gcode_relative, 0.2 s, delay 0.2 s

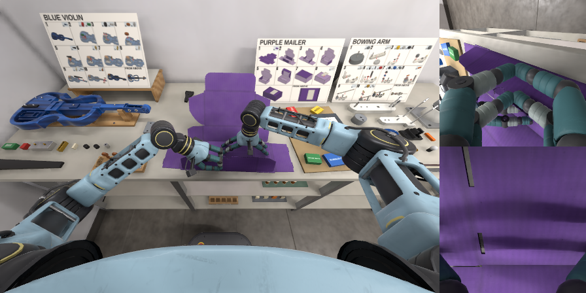R 479 -108 -3, 0 0 -100, 2 100 0, 112, tips 19 -93 114, 19 94 113, -19 94 113, -19 -94 113. L 378 1 71, -3 -71 -70, 2 70 -71, 0, tips 19 8 128, 19 -4 127, -19 -4 126, -19 7 128. Base. Head 0 55. Camera 122 1 542, 57 0 -82, 0 -100 0

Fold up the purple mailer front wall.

T1 M100 (thumb) -0.4 -0.4 -1.2
T1 M100 (ring) 0.0 0.5 -1.3
T2 G91 G1 X9.3 Y-0.1 Z-10.7
T2 M100 (thumb) 0.0 -2.2 -0.6
T2 M100 (index) 0.0 2.2 -1.8
T2 M100 (middle) 0.0 3.0 -1.5
T2 M100 (ring) 0.0 -2.4 -1.9
